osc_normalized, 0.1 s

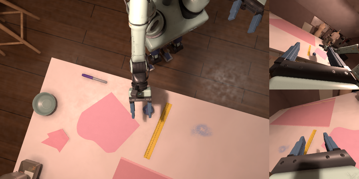R 368 -412 1079, 83 -38 -41, -45 -89 -10, 63. L 243 96 1240, 61 -79 -3, -74 -58 33, 94. Camera 340 -429 2025, -9 5 -99, 48 88 0

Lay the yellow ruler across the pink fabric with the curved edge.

[0.017, 0.012, -0.022, 0.009, 0.020, -0.024, -0.34, 0.000, 0.000, 0.000, 0.000, 0.000, 0.000, -1.00]
